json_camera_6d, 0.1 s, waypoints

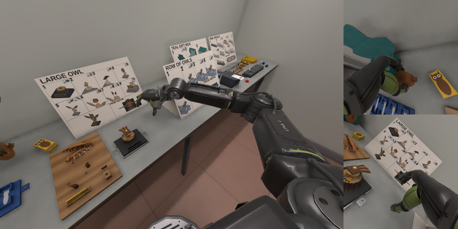R -127 -29 625, -28 60 75, -84 -54 12, 78, tips 15 1 125, 24 93 126, 7 93 126, -10 41 65, -21 39 59. L -645 116 442, -1 73 69, 97 18 -17, 38, tips 15 -16 125, 24 -69 125, 6 -69 125, -10 -41 58, -21 -40 53. Base. Camera 505, 0 -74 -68
{"right": {"position": [-0.127, -0.029, 0.625], "rotation": [-0.474, 0.595, -0.649, -0.836, -0.535, 0.119], "gripper": 0.078, "thumb": [0.015, 0.001, 0.125], "index": [0.024, 0.093, 0.126], "middle": [0.007, 0.093, 0.126], "ring": [-0.010, 0.041, 0.065], "little": [-0.021, 0.039, 0.059]}, "left": {"position": [-0.645, 0.116, 0.442], "rotation": [0.245, -0.663, 0.707, 0.969, 0.176, -0.171], "gripper": 0.038, "thumb": [0.015, -0.016, 0.125], "index": [0.024, -0.069, 0.125], "middle": [0.006, -0.069, 0.125], "ring": [-0.010, -0.041, 0.058], "little": [-0.021, -0.040, 0.053]}, "base": [0.000, 0.000, 0.000]}

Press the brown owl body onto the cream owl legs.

{"right": {"position": [-0.127, -0.029, 0.626], "rotation": [-0.473, 0.592, -0.652, -0.838, -0.531, 0.125], "gripper": 0.077, "thumb": [0.015, 0.001, 0.125], "index": [0.024, 0.094, 0.126], "middle": [0.007, 0.093, 0.126], "ring": [-0.010, 0.041, 0.065], "little": [-0.022, 0.039, 0.060]}, "left": {"position": [-0.575, 0.134, 0.378], "rotation": [0.461, -0.606, 0.648, 0.887, 0.315, -0.337], "gripper": 0.024, "thumb": [0.016, -0.033, 0.121], "index": [0.023, -0.060, 0.123], "middle": [0.006, -0.061, 0.123], "ring": [-0.010, -0.042, 0.056], "little": [-0.021, -0.041, 0.051]}, "base": [0.000, 0.000, -0.001]}
